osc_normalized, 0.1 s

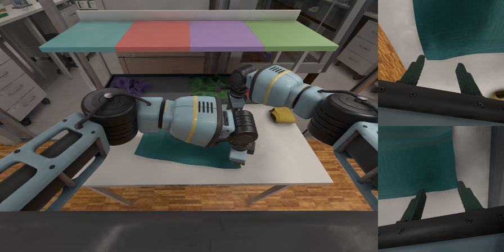R 655 -209 839, 4 0 -100, 100 1 4, 60. L 412 -192 849, 8 -25 -96, 94 -31 16, 60. Base. Head 0 52. Camera 177 0 1332, 62 0 -78, 0 -100 0

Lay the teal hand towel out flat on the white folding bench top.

[-0.001, -0.001, 0.030, -0.002, -0.015, 0.000, -0.09, 0.004, 0.008, 0.023, 0.000, 0.000, 0.000, -0.09, 0.000, 0.000, 0.000, 0.000, 0.000]
